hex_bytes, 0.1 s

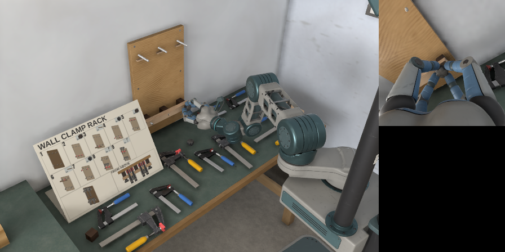R 1 998 1420, -67 7 74, 14 99 4, 23, tips 0 -21 156, 21 0 156, 0 22 157, -21 0 157. Base. Camera 1119, 0 61 79, 100 0 0

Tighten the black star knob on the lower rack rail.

7F98007F87FB815836F1F800800800800800800800800800800800800800800800
